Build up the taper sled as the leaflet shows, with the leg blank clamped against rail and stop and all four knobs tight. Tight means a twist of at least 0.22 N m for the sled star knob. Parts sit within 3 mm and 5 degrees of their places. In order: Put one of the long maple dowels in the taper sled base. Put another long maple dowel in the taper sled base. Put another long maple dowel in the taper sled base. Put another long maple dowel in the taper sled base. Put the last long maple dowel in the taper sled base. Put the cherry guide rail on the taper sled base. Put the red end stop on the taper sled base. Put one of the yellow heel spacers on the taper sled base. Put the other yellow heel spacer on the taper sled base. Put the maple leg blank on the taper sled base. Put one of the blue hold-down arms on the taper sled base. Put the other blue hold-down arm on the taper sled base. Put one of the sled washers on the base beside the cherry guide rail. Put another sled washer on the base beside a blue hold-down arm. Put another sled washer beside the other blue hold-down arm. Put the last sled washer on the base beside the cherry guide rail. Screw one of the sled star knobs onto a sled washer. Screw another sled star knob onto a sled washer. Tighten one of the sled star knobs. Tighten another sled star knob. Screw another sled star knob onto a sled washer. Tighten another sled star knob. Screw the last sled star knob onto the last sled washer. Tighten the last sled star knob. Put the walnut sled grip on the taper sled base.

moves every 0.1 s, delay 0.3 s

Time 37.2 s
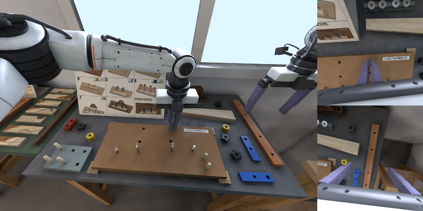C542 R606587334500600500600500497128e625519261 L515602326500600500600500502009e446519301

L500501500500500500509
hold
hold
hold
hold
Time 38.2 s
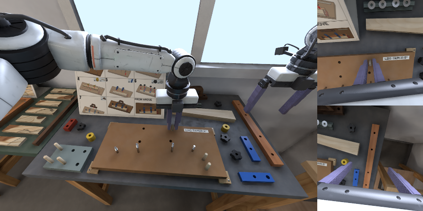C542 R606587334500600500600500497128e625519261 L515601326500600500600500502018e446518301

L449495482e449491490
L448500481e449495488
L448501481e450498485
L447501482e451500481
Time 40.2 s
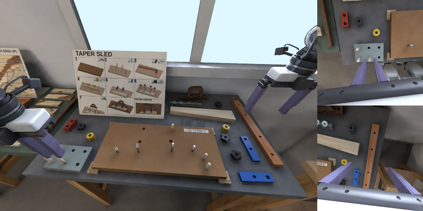C542 R606587334500600500600500497128e625519261 L422594293501600500600499502026e366533242

hold
L499510500
L499520500
L500522500
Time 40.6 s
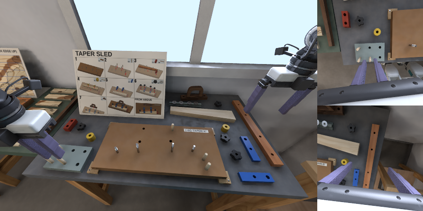C542 R606587334500600500600500497128e625519261 L421594292500600500600500502026e366533243

L500519500
L500511500
L500504500
hold
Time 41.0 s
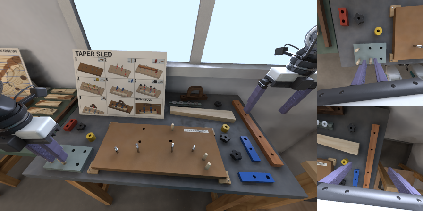C542 R606587334500600500600500497128e625519261 L421601292500600500600500502026e365534242

L500500500500500500474
hold
hold
hold
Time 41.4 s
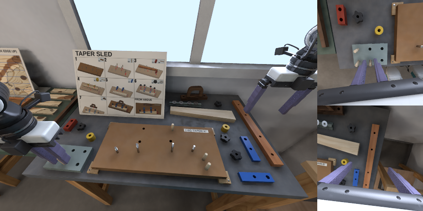C542 R606587334500600500600500497128e625519261 L421604293500600500600500502026e365535242

hold
hold
L500499500
L500494500
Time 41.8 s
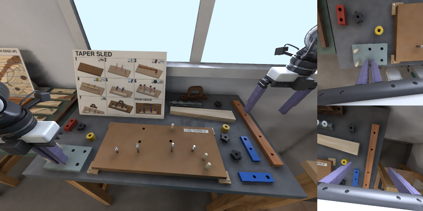C542 R606587334500600500600500497128e625519261 L421604293500600500600500502009e365535242

L500488500
L500485500
L500485500
L500491500
hold
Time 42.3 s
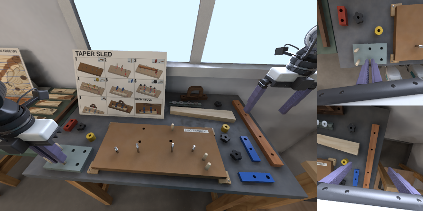C542 R606587334500600500600500497128e625519261 L421601292500600500600500502009e365535242

hold
hold
L510486502e504487510
L521474505
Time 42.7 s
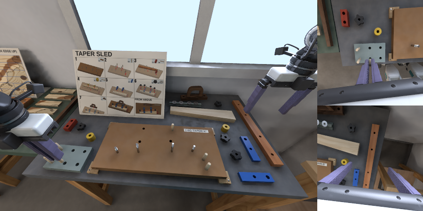C542 R606587334500600500600500497128e625519261 L421597292500600500600500502009e365534242

L534478508
L545489510
L551496511e529469545
L552499511e533472543
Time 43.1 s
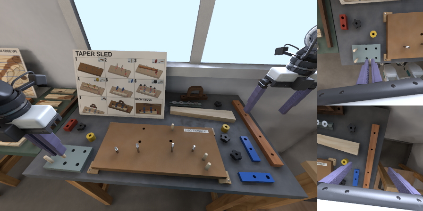C542 R606587334500600500600500497128e625519262 L427590294499600500600501502009e367529247

L552500511e537477541
L552501512e539482538
L552501512e542486535
L552500512e544489532
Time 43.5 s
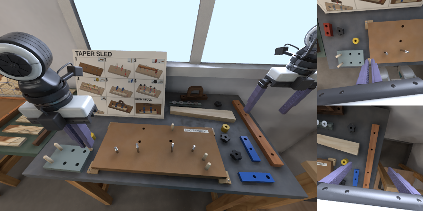C542 R606587334500600500600500497128e625519261 L449588299498600500600502502009e380515267

L552500511e545491528
L552500511e546494525
L552500512e547497522
L552500512e548499518
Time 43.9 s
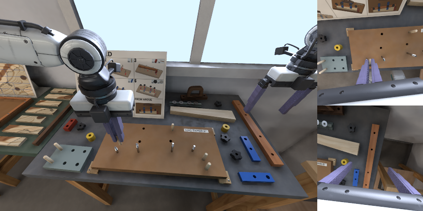C542 R606587334500600500600500497128e625519261 L472588304499600500600501502009e399508283

L552501512e548502515
L550502512e547504512
L542507510e539507509
L532514508e530510507
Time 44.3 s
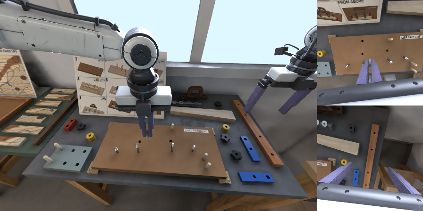C542 R606587334500600500600500497128e625519261 L495588309499600499600501502009e421506293

L518520506e518511505
L508521503
L503513501
L501504500
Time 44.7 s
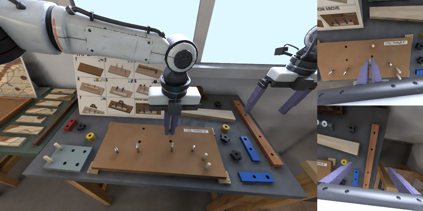C542 R606588334500600500600500497128e625519261 L512592313499600500600501502009e439509297

hold
hold
L499504501
L499507501
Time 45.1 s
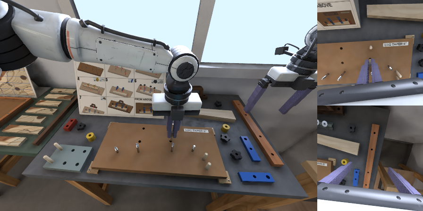C542 R606587334500600500600500497128e625519261 L513597313500600500600500502009e442512298

L499507500
L500507500
L500509500
L499511500
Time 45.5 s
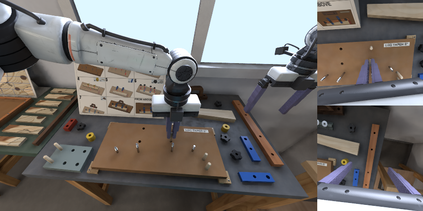C542 R606587334500600500600500497128e625519261 L513599313500600500600500502009e442513299

hold
L499502500
hold
hold
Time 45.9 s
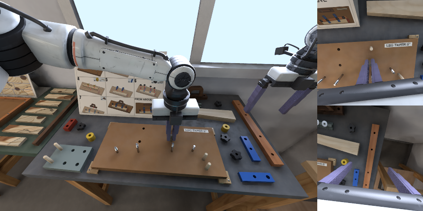C542 R606587334500600500600500497128e625519261 L513602313500600500600500502009e442514299

L499502500500500500514
L499502500500500500509
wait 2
L500501500
hold
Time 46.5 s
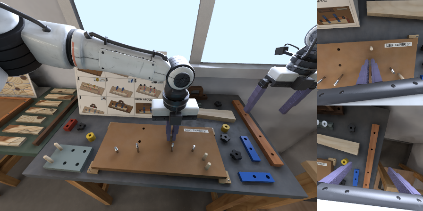C542 R606587334500600500600500497128e625519262 L513602313501600500600499502009e441515300

L501490500
L500473500
L490466500500500500508e489482493
L474473498e475483492
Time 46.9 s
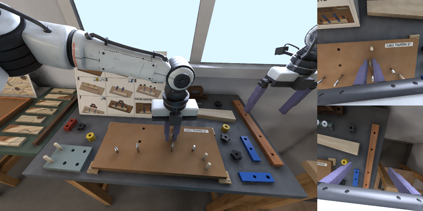C542 R606587334500600500600500497128e625519261 L513603313500600500600500502018e441515300

L460484497e462489492
L452493496e455495490
L449499496e453499488
L449500496e454502486
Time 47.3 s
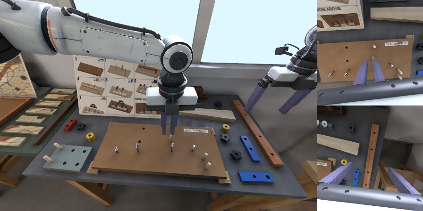C542 R605587334500600500600500497128e625519262 L507591313500600500600500502018e435508297

L449500496e455504483
L449501496e457506480
L449501496e458507477
L449500496e459508474
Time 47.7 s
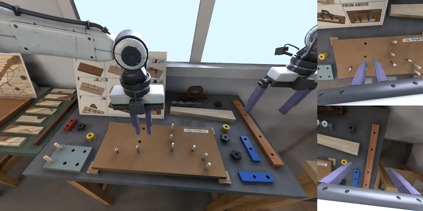C542 R606587334500600500600500497128e625519261 L486589311501600500600499502026e414508291

L449500496e461510471
L449500496
L449500496
L449500497
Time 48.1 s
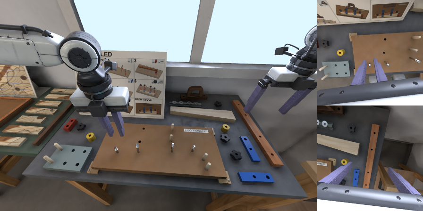C542 R606588334500600500600500497128e625519261 L463589309501600500600499502026e394511280

L449501496
L449500496
L449500497e481517466
L450500497
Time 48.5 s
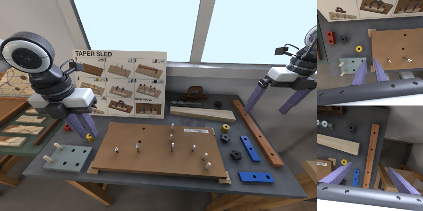C542 R606587334500600500600500497128e625519261 L441589307501600500600499502026e378518265

L459505497
L474513499
L487514500
L495507500
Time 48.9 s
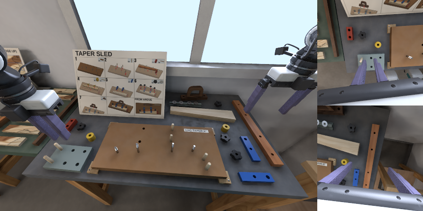C542 R606587334500600500600500497128e625519261 L418590306501600500600499502026e368527249

L499501500500500501500
hold
hold
hold
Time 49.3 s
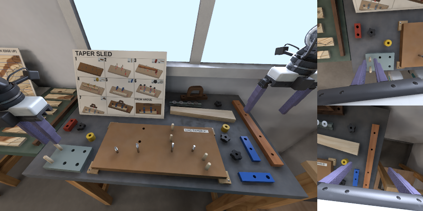C542 R606587334500600500600500497128e625519261 L411594305501600500600499502026e366532244

L500509500
L500518500
L500522500
L500520500
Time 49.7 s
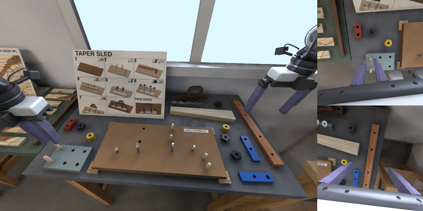C542 R606587334500600500600500497128e625519261 L411594305500600500600500502026e366532245

L500512500
hold
hold
L500499500500500500474
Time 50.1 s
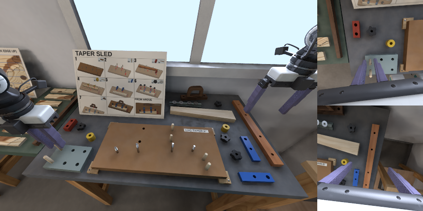C542 R606587334500600500600500497128e625519261 L411603305500600500600500502026e366533245

hold
L500500500
hold
hold
hold
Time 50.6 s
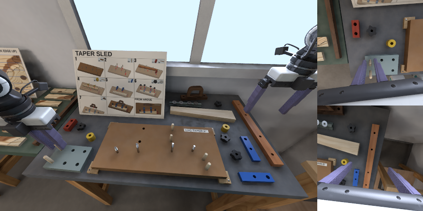C542 R606587334500600500600500497128e625519261 L411603305500600500600500502026e366533245

L500499500
L500494500
L500488500
L500485500
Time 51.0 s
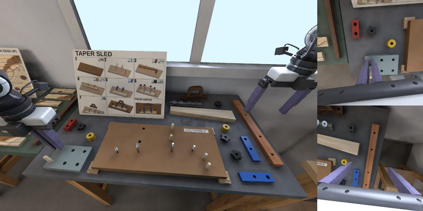C542 R606587334500600500600500497128e625519261 L411603305500600500600500502009e366533245

L500486500
L500491500
L500497500
hold
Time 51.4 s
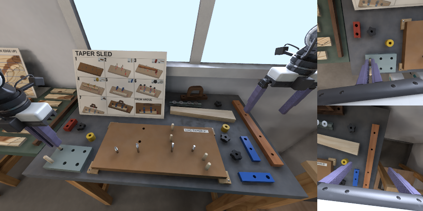C542 R606587334500600500600500497128e625519261 L411598305500600500600500502009e366533245

hold
L517499505
L534498510e512479529
L543497514
L547496515
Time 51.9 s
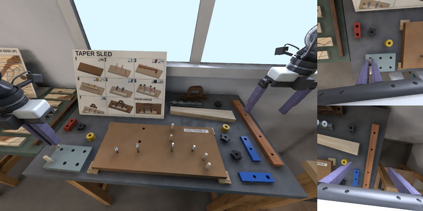C542 R606587334500600500600500497128e625519261 L411597305500600500600500502009e366532245

L548497514
L549497515e529481538
L549497515e532482536
L549496515
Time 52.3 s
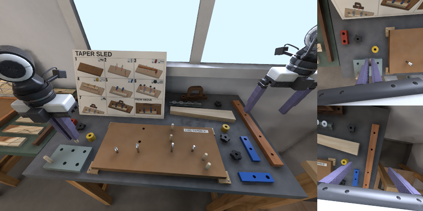C542 R606588334500600500600500497128e625519261 L428596310499600499600501502008e374523260

L548496515
L548497515
L548497515e540492526
L548497515
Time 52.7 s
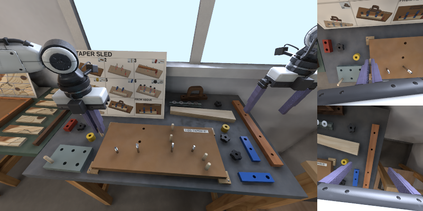C542 R606588334500600500600500497128e625519261 L450594317499600499600501502009e388516277

L547497515
L543500513
L530508509
L515516505
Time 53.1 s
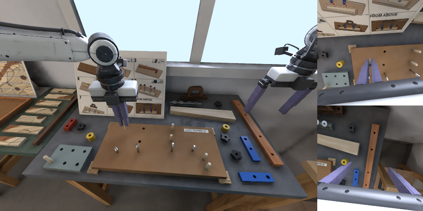C542 R606587334500600500600500497128e625519261 L471593324499600499600501502009e406512290

L505512502
hold
L499500500
hold
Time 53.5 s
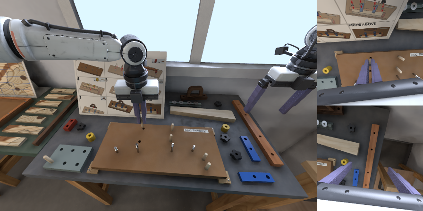C542 R606587334500600500600500497128e625519261 L485596328500600500600500502009e419514296

hold
L500503500
L500507500e502498500
L500508500e502498500
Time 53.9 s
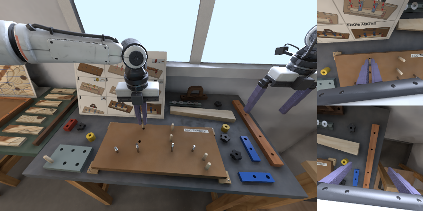C542 R606587334500600500600500497128e625519261 L485597328500600500600500502009e419515296

L500507500e501502501
L500509500e500505502
L500510500
L500506500
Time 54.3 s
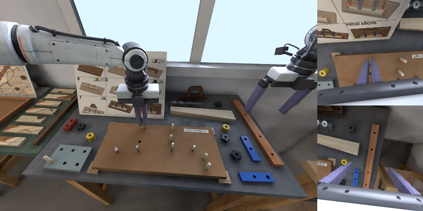C542 R606587334500600500600500497128e625519261 L485599328500600500600500502009e419515296

hold
hold
R500517500500500500460 L500502500500500500514
R500534500500501500460 L500502500500500500509
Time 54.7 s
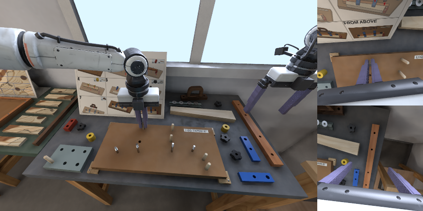C542 R606588334500600500600500497128e625519262 L485602328500600500600500502009e419517297

R500540501500501500460
R500535501
R499520500500500500460
R500506500501500500466
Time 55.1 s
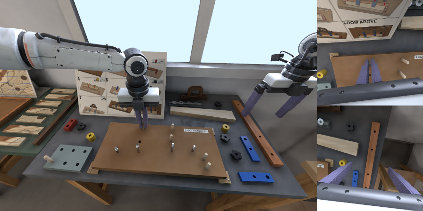C542 R606595334500600500600500496128e626522262 L485602328500600500600500502012e419517297

R500499500501500500500
R500499500 L500496500
L500481500
L497467499500500500508
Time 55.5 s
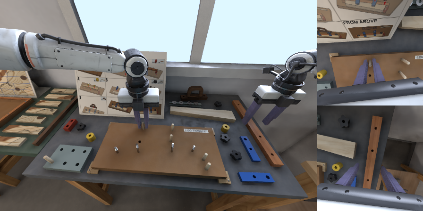C542 R605605334500600500600500496066e626525263 L485603328500600500600500502018e419517297

L482469492
L467479484
L457489481e459493477
L453497479e457497474
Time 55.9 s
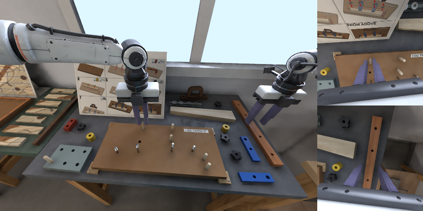C542 R605605334500600500600500496054e626525263 L485595328500600500600500502018e418514296

L452500478
L451501478
L451501478
L451501478
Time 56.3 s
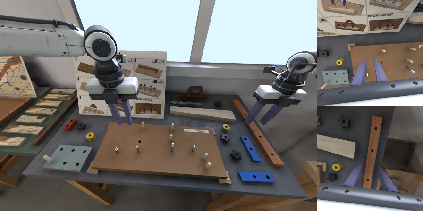C542 R605604334500600500600500496054e626525263 L468589320500600501600500502026e401511286

L451501478e465514460
L451501478
L452500478
L451501478
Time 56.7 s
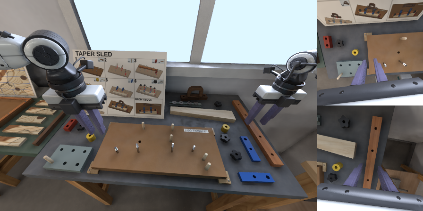C542 R605604334500600500600500496054e626525263 L446589310501600501600499502026e382516270

L452501478
L455502480
L467509486
L480515492
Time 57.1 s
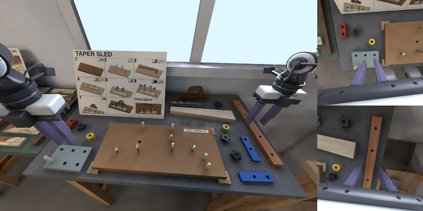C542 R605605334500600500600500496054e626525263 L425589300501600501600499502026e368527250

L491511496
L497504499
hold
hold
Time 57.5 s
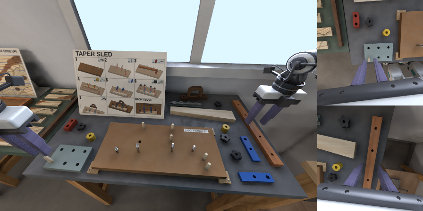C542 R605604334500600500600500496054e626525263 L411593294501600500600499502026e364538235

R500507500 L500510500
R499515500 L501519500500499500500
R499517500 L501522500
R500515500 L500519500
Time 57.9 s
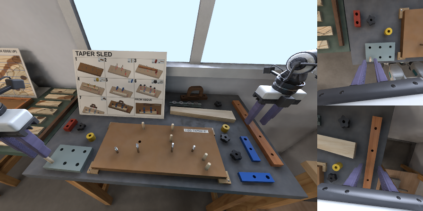C542 R605605334500600500600500496054e626525263 L410595294500600500600500502026e364538235

R500509500 L499511500
L500504500
hold
R500499500500500500460 L500500500500500500474
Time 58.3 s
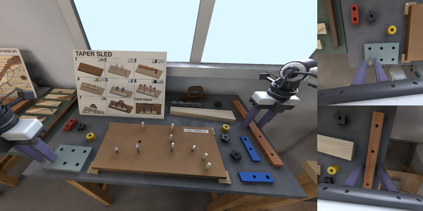C542 R605612334500600500600500496054e626527264 L410603293500600500600500502026e364539234

R500500500500500500460
R500500501500500500460
hold
R500500500500500500465
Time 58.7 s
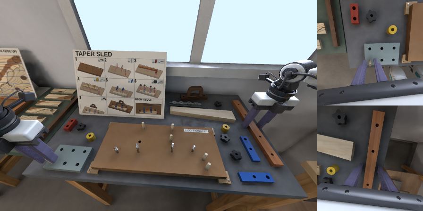C542 R605612334500600500600500496054e626528264 L410604293500600500600500502025e364540234

hold
R500498500 L500499500
R500488500 L500493500
R500479500e500490496 L500488500
R500484499 L500485500
